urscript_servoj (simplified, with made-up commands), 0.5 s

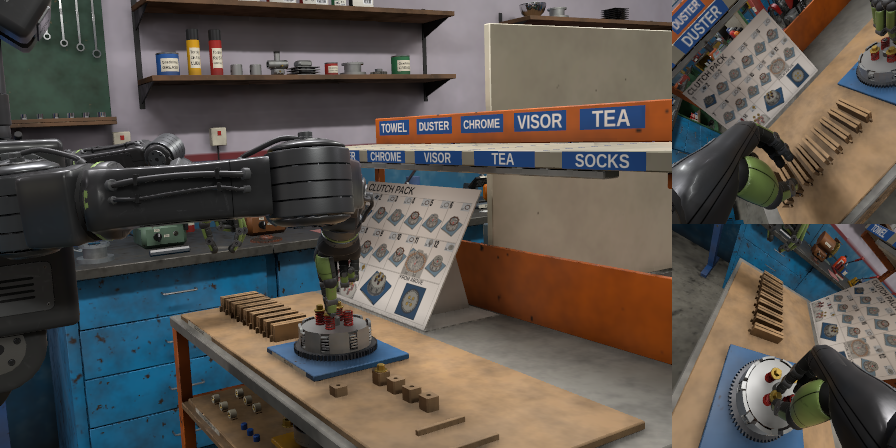R joints 94 38 -100 96 101 -46 -15, 502 -64 108, 0 0 -100, 37 93 0, 1, tips 14 34 124, 16 56 126, 7 44 74, -10 40 66, -22 39 59. L joints 95 76 -87 122 76 -65 35, 448 284 171, -2 -1 -100, -97 25 2, 21, tips 15 -29 125, 24 -65 126, 6 -64 125, -10 -41 66, -21 -39 59. Torso joints 430. Base. Camera -30 -1052 398, 48 87 -14, 87 -49 -5
right: servoj([1.6407, 0.6692, -1.7446, 1.6754, 1.7664, -0.8056, -0.2607])
right: rq_move(252)
right: set_thumb([0.014, 0.034, 0.124])
right: set_index([0.016, 0.056, 0.126])
right: set_middle([0.007, 0.044, 0.074])
right: set_ring([-0.010, 0.040, 0.066])
right: set_little([-0.022, 0.039, 0.059])
left: servoj([1.6598, 1.3240, -1.5228, 2.1271, 1.3224, -1.1347, 0.6171])
left: rq_move(199)
left: set_thumb([0.015, -0.029, 0.125])
left: set_index([0.024, -0.065, 0.126])
left: set_middle([0.006, -0.064, 0.125])
left: set_ring([-0.010, -0.041, 0.066])
left: set_little([-0.021, -0.039, 0.059])
set_torso([0.430])
set_base([0.000, 0.000, 0.0000])

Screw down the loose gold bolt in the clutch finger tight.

right: servoj([1.7374, 0.6482, -1.8627, 1.8925, 1.1385, -0.8777, 0.8840])
right: rq_move(254)
right: set_thumb([0.018, 0.055, 0.116])
right: set_index([0.019, 0.036, 0.117])
right: set_middle([0.007, 0.044, 0.069])
right: set_ring([-0.010, 0.040, 0.060])
right: set_little([-0.020, 0.039, 0.056])
left: set_index([0.024, -0.064, 0.126])
set_base([0.000, 0.000, -0.0004])
